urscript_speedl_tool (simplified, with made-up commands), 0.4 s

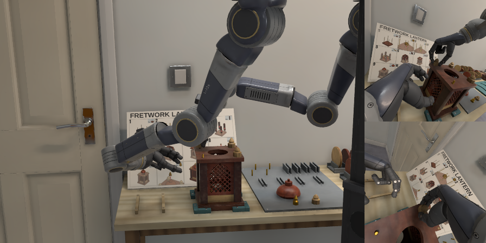R 48 392 1463, 0 100 0, -69 0 72, 18, tips 16 29 124, 24 61 125, 6 63 126, -10 43 56, -22 41 51. L -26 437 1368, 86 49 14, 3 22 -98, 51, tips 15 -14 125, 24 -80 126, 6 -80 126, -10 -40 66, -21 -39 59. Base. Camera 581, -1 21 98, 100 3 0

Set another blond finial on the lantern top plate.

right: speedl(in_tool([0.000, 0.002, 0.001, 0.00, 0.01, 1.51]), a=5)
right: rq_move(248)
right: set_thumb([-0.002, 0.012, -0.004])
right: set_index([-0.001, -0.007, -0.003])
right: set_middle([0.000, -0.006, -0.003])
right: set_ring([0.000, 0.000, 0.000])
right: set_little([0.000, 0.000, 0.000])
left: speedl(in_tool([-0.001, 0.001, -0.001, 0.00, 0.00, 0.00]), a=5)
left: rq_move(119)
left: set_thumb([0.000, 0.000, 0.000])
left: set_index([0.000, 0.000, 0.000])
left: set_middle([0.000, 0.000, 0.000])
left: set_ring([0.000, 0.000, 0.000])
left: set_little([0.000, 0.000, 0.000])
set_base([0.000, 0.000, 0.000])
